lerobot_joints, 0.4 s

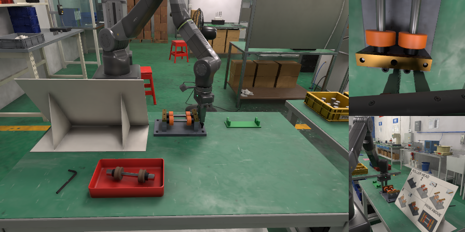R joints -49 62 73 0 45 -46, 490 389 44, 0 0 -100, -100 -7 0, 22. Torso joints 532. Base. Camera 1335 141 504, -88 13 -46, 14 99 2
{"j1.pos": -48.5, "j2.pos": 61.8, "j3.pos": 73.4, "j4.pos": 0.1, "j5.pos": 44.7, "j6.pos": -45.5, "grip.pos": 20, "t1.pos": 532.2, "forward.pos": 0.0, "left.pos": 0.0, "turn_left.pos": 0.0}

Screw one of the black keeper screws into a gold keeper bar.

{"j1.pos": -48.5, "j2.pos": 61.9, "j3.pos": 73.3, "j4.pos": 0.2, "j5.pos": 44.8, "j6.pos": -45.5, "grip.pos": 0, "t1.pos": 532.2, "forward.pos": 0.0, "left.pos": -0.1, "turn_left.pos": 0.0}
